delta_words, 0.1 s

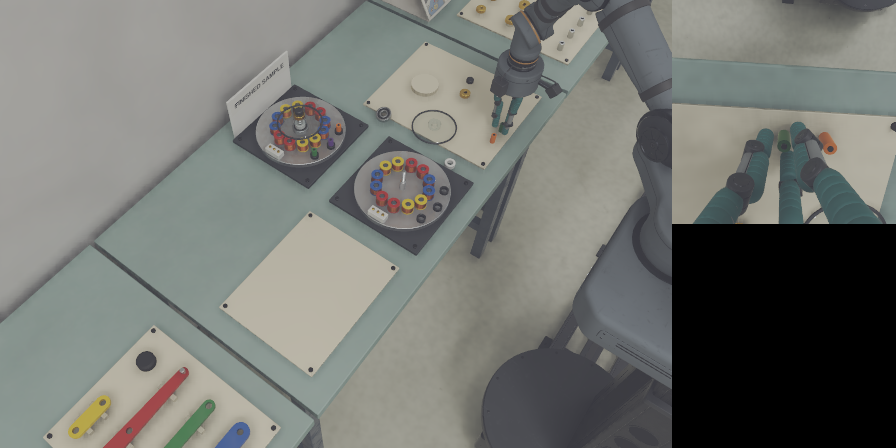R 388 1152 1039, 0 100 -1, 15 -1 -99, 21. Base. Camera 2035, -2 84 55, 100 2 0

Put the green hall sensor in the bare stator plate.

R right 0 tipaway 0 close 15 B500500500
